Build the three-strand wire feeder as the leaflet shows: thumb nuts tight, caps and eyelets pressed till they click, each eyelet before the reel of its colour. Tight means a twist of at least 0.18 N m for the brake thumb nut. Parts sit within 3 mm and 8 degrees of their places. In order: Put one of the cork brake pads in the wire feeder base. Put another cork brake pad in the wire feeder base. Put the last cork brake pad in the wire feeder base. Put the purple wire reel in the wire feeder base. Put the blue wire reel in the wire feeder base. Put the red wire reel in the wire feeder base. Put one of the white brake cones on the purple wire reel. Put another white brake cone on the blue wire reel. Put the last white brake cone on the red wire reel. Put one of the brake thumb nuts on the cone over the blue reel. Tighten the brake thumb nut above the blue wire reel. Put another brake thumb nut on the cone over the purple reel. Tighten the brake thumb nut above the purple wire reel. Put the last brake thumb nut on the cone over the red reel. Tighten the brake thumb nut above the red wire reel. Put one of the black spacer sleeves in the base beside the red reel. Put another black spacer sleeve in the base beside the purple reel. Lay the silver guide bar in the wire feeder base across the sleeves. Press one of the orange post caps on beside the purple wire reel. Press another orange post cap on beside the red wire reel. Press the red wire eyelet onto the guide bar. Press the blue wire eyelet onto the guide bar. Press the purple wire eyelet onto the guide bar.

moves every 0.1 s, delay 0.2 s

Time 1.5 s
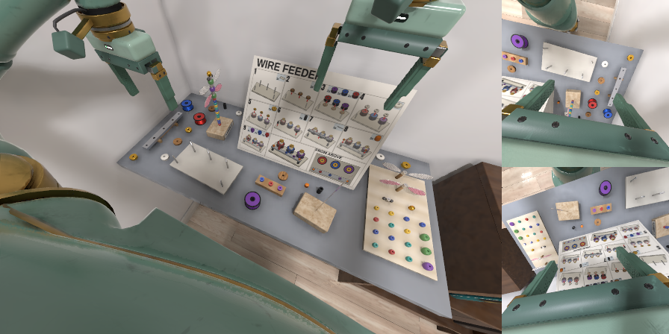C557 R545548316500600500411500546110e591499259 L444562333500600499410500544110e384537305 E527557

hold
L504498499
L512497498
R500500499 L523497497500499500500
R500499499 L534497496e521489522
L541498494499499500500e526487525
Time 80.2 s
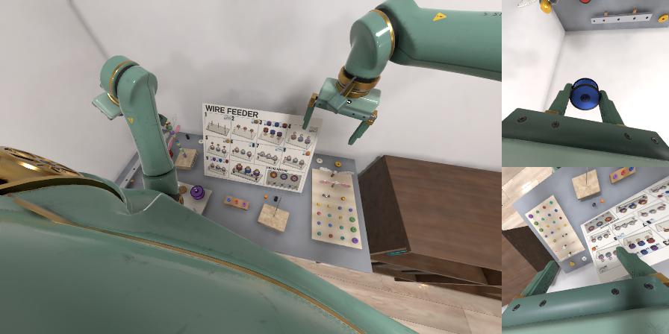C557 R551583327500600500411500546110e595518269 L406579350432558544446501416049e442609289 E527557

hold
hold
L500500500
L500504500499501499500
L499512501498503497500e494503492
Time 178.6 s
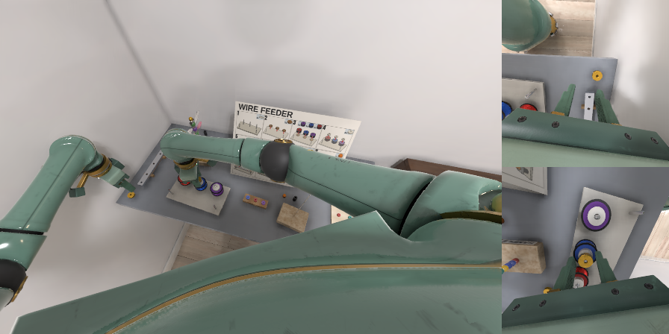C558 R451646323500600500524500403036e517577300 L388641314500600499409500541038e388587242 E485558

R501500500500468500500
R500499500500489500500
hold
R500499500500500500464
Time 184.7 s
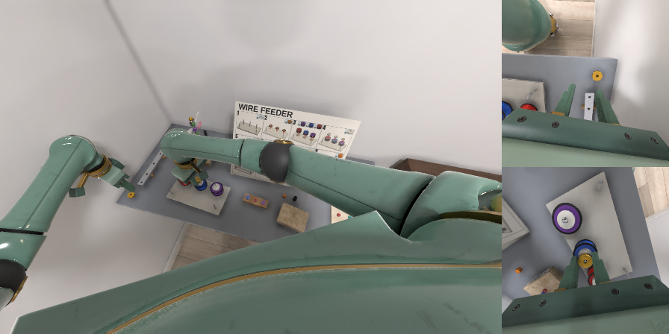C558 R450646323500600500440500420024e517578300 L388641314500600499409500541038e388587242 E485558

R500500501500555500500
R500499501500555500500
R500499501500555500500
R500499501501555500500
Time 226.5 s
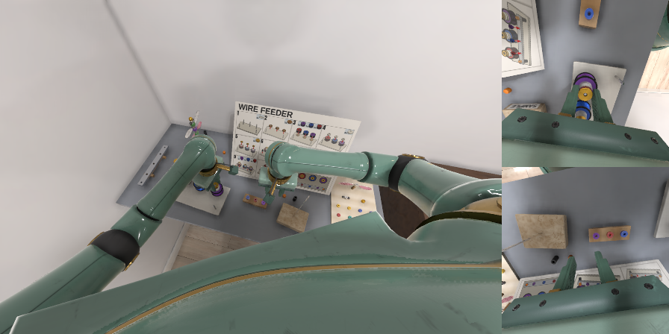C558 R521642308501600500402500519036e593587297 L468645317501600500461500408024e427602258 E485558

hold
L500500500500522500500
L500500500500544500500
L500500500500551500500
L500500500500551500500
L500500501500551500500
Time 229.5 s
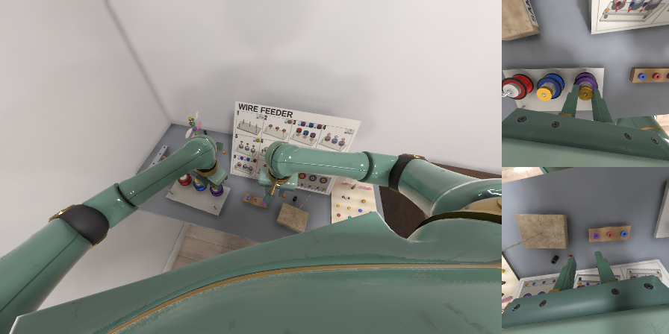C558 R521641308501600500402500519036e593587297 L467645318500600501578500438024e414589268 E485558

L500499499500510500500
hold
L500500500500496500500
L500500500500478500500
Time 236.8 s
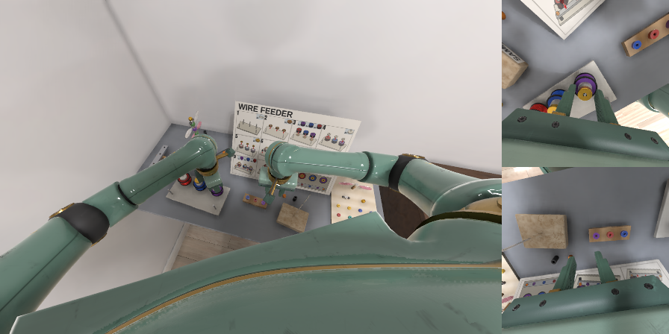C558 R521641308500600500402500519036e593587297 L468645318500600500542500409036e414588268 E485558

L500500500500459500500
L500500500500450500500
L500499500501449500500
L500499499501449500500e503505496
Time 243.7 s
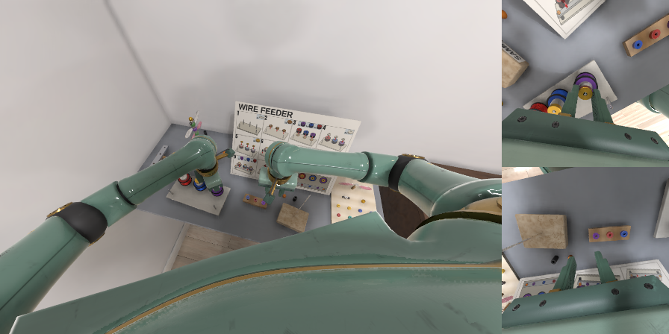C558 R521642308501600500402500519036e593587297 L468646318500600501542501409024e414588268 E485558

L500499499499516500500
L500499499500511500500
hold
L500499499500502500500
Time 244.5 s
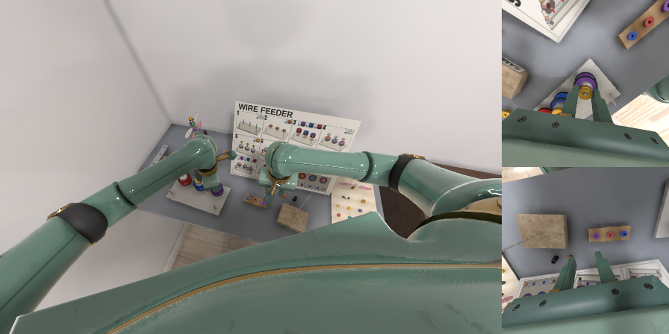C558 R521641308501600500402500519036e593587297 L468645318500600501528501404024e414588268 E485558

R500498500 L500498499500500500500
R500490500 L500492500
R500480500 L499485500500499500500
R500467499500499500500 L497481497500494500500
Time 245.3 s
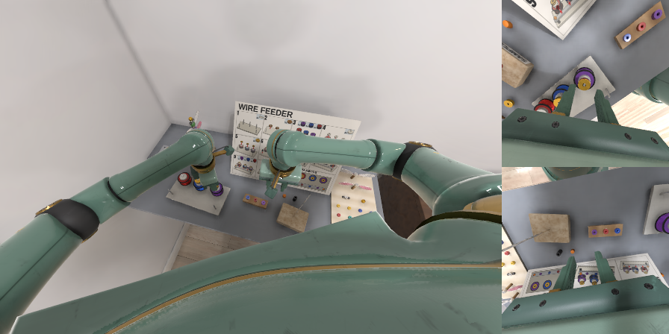C558 R521630308500600501402500519036e593580303 L467639317501600501534501406036e410585269 E485558

R500484500 L481493475500483500500
R500493500 L481493474500483500500
L481493474499482500500
R500499499 L481493475499482500500
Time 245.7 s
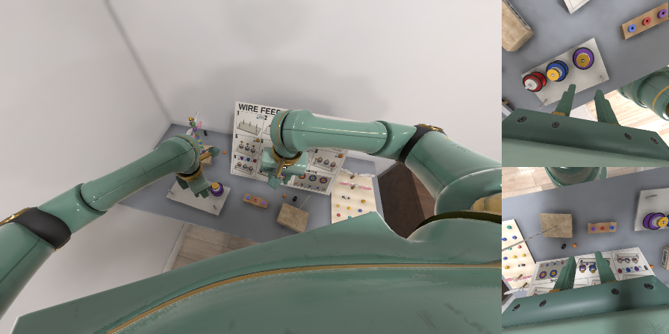C558 R521617308500600500402500519036e593573308 L459634307500600502558501418036e400583264 E485558

L481493476499483500500
L482493476499484500500
L484494478499485500500
L488496484499489500500
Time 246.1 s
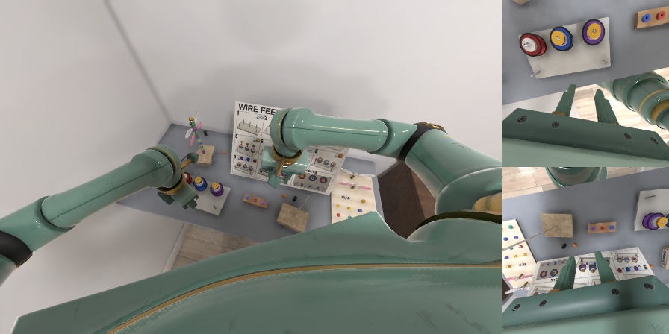C558 R521616308500600500402500519036e593573308 L451631298500600502575501434036e390580256 E485558

L492498490499493500500e493499490
L496499495
L499499498500499501500
hold
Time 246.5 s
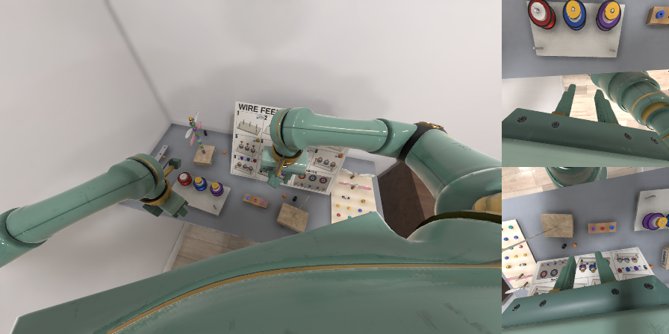C558 R521616308500600500402500519036e593573308 L445628289501600501587500451036e384577249 E485558

L500500500500500500500
L500500499
hold
B501499494
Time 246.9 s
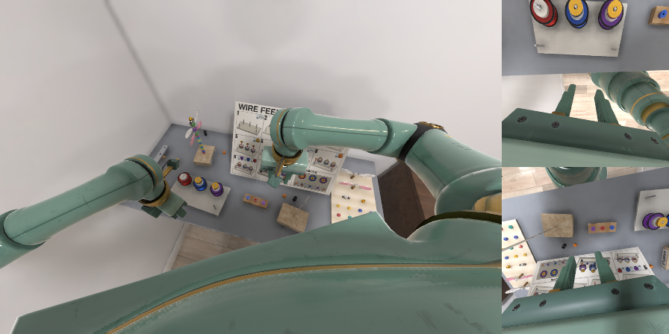C558 R521616308500600500402500519036e593573308 L444628289500600501588500452036e383577249 E485558

B502498484
R501500501 B502498472
B503497461
B504495451
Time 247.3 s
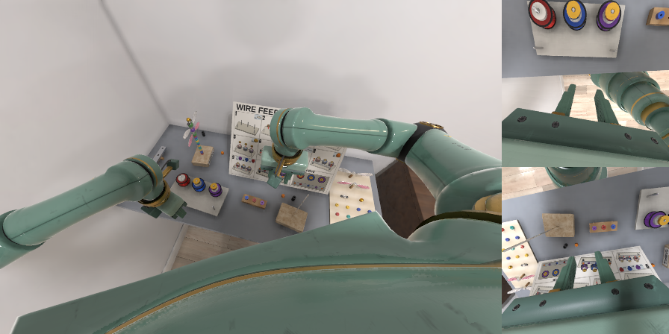C558 R521616308501600500402501519036e593573308 L444628289500600501588500452036e384577249 E485558

B505494442
B506494435
B506494429
B507493425
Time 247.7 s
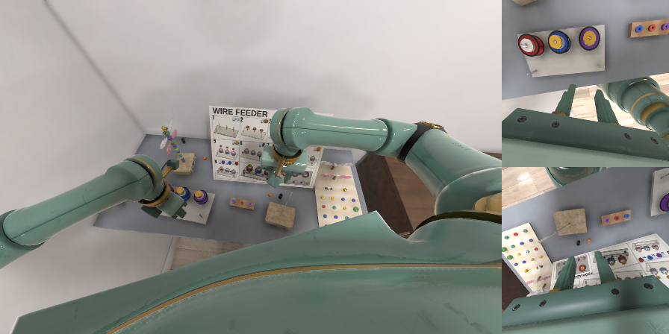C558 R521616308501600500402500519036e593573308 L444628289500600501588500452036e384577249 E485558

B507493423
B506493422
B506492424
B507493428
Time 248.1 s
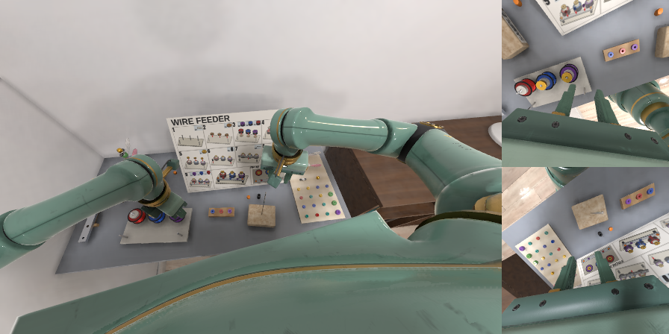C558 R521616308500600500402500519036e593573308 L444628289500600501588500452036e384577249 E485558

B506494432
B505494439
B505495448
B504496458
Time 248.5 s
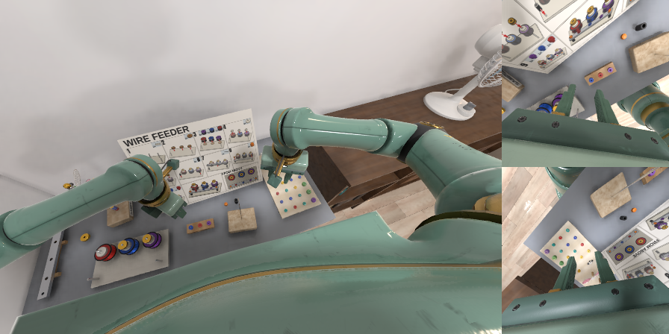C558 R521616308500600500402500519036e593573308 L444628289500600501588500452036e383577249 E485558

B503497467
B502498479
B501499491
hold
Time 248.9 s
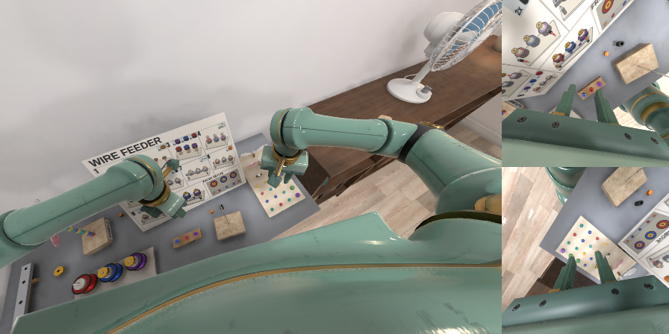C558 R521616308500600500402500519036e594573307 L444628289500600501588500452036e384577250 E485558

hold
E501500
E517501
E545502
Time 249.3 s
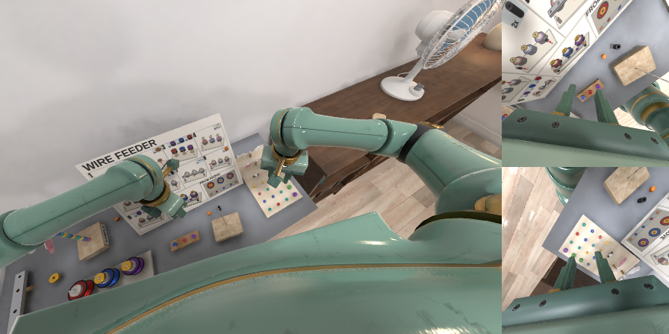C558 R521616308500600500402500519036e593573308 L444628289500600501588500452036e384577249 E485558

E575503
E592503
E587503
E561502
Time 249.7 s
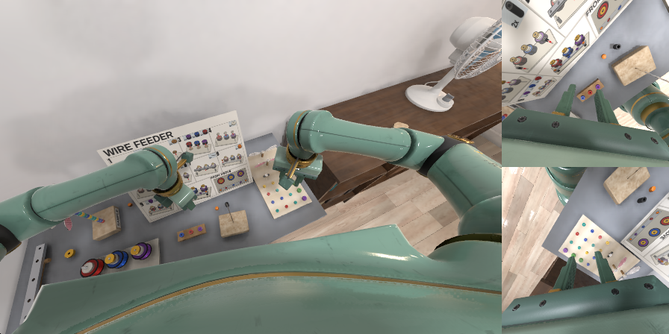C558 R529616306500600500404500529036e600573298 L451628294500600501582500443036e386577261 E491558

hold
hold
hold
hold
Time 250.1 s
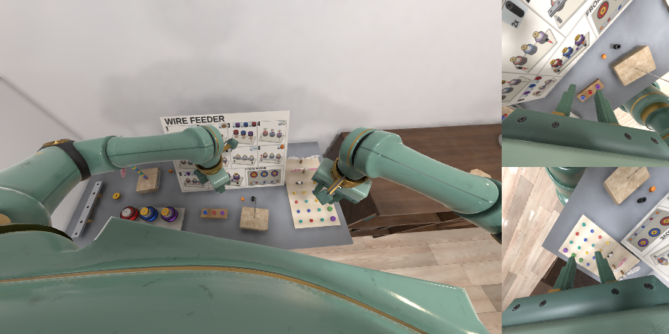C559 R553616292501600500420500560036e617572260 L475628308500600501557500418036e403577299 E511559

hold
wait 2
Le502510494
Le504522485
Le507528480
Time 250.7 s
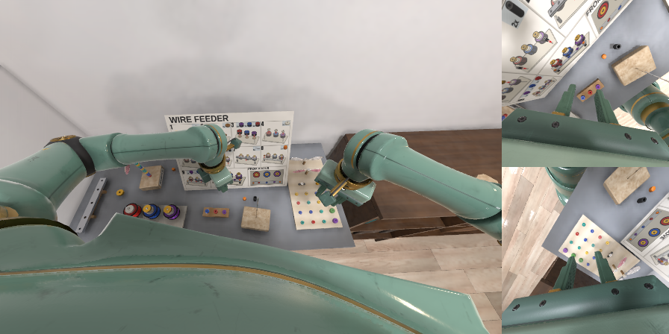C559 R554616291501600500421500561036e618572258 L476628308500600501556500417036e404577301 E512559

Le509528479
Le511528478
Le513526478
Le515524478
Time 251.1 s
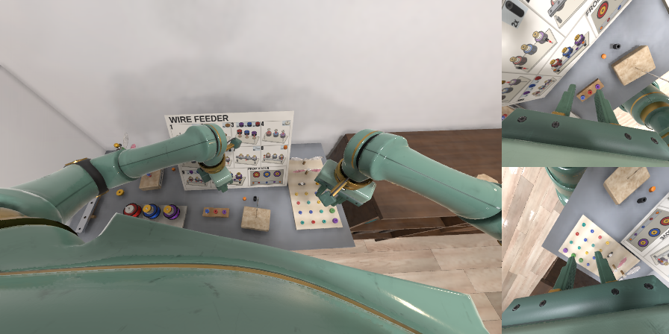C559 R554616291501600500421500561036e618572258 L477628308501600500556500417036e407587293 E512559

Le511516485
hold
hold
hold
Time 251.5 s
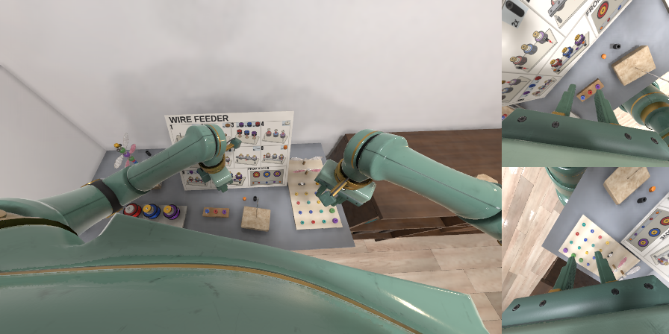C559 R554616291501600500421500561036e618572258 L476628308501600500556500417036e412597284 E512559

L493498497500496500506
L483497494500491500500
L469501489500488500500
L458506486501486499500
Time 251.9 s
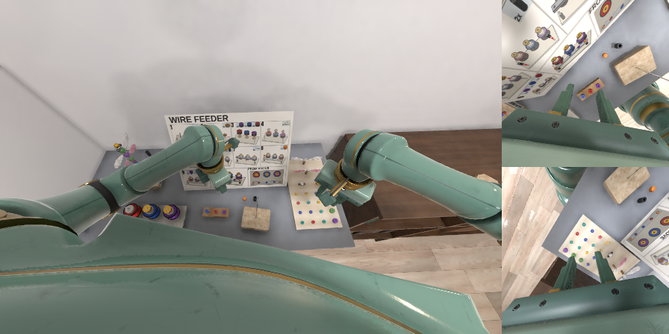C559 R554616291500600500421500561036e618572258 L474627307500600501560500420042e410597284 E512559

L452511484501485499500
L451514482501486500500
L449515481500486500500e462483446
L448514481500486500500e464475445
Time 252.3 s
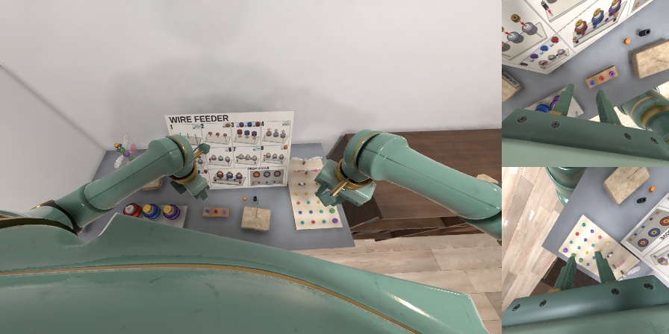C559 R554616291500600500421500561036e618572258 L456631302502600502575500434042e395594270 E512559

L447510483501486500500e467467449
L447506484501486500500e472464451
L447501486501485500500e482467453
L446495490500485501500e490473455
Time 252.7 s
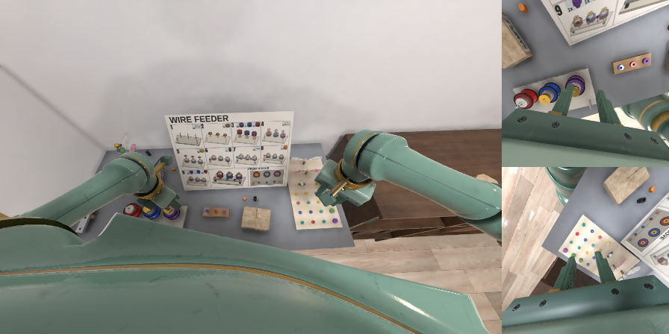C559 R554616291500600500421500561036e618572258 L433636294502600503587499451042e379584247 E512559

L448487497500484501500e495478465
L450481504499484501500e496482478
L451481512499483501500
L452483519498482501500
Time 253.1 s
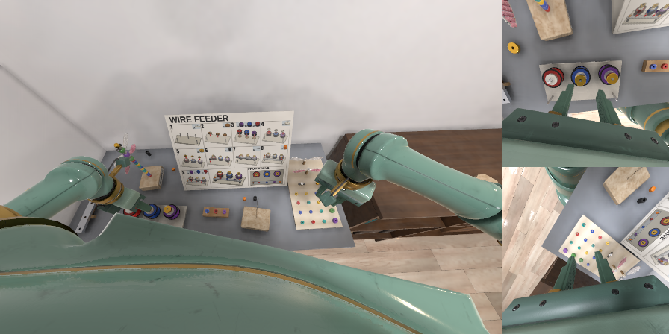C559 R554616291500600500421500561036e618572258 L410632292502600505596500473042e374571228 E512559

L452484524498481501500
L453485527499481500500
L458493525499482500500
L462504522499482501500
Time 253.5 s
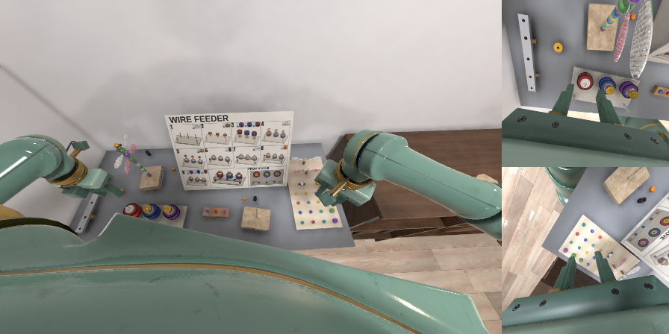C559 R554616291501600500421500561036e618572258 L389624301500600503600500500042e371565228 E512559

L469519520499481501500
L476533517499481500500e502511519
L483544512500482500500e505516517
L490550507500484501500e507519514
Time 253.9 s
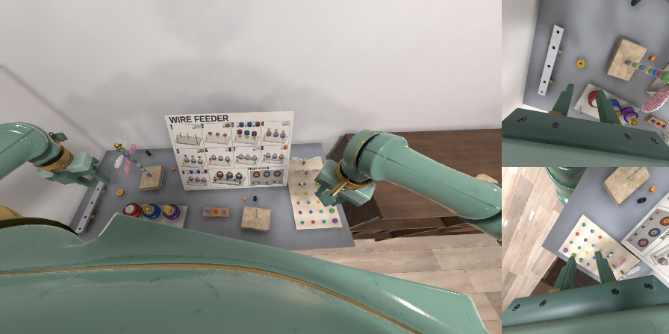C559 R554616291501600500421500561036e618572258 L374629310500600501596500527042e368563237 E512559

L495547503500487501500
L498540501501490500500
L499529500501494500500
L501519499501497500500
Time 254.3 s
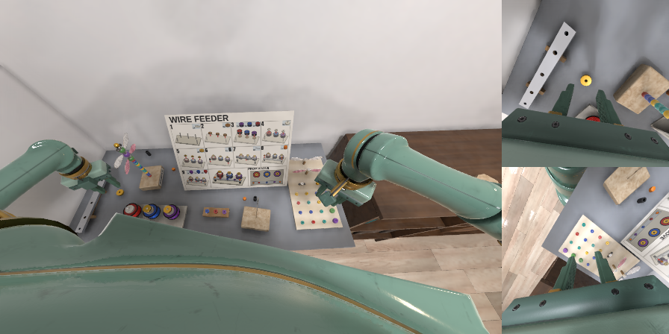C559 R554616291501600500421500561036e618572258 L369648313500600500588500548042e371570244 E512559

L502509499
hold
hold
L500500500
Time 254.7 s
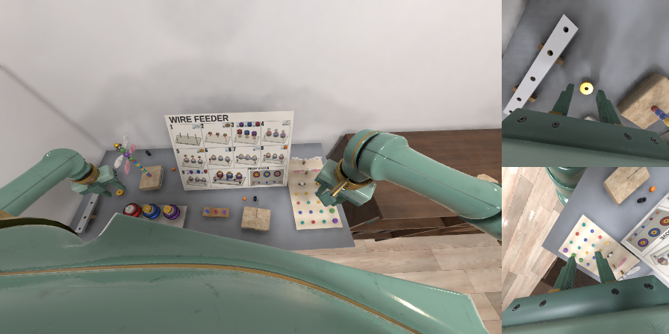C559 R554616291501600500421500561036e618572258 L369655313500600501586500552042e374575245 E512559

L500501500
L501505501
L501508502499499501500
L500509502
L500508501500500500500
